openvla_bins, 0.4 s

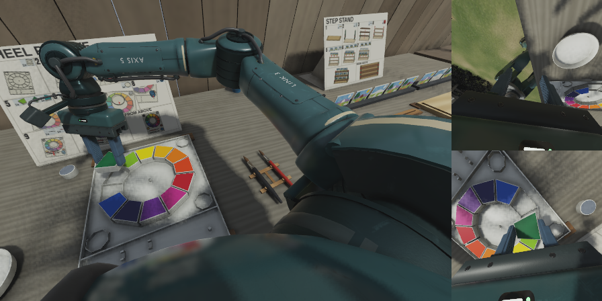R -282 20 403, -3 86 51, -99 -9 9, 46. L -415 217 99, 36 73 58, 7 -64 77, 58. Base. Head -39 46. Camera 379, 0 -70 -72

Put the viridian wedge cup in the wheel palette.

124 141 139 128 128 128 96 128 128 128 128 128 128 135 128 128 128 128 128
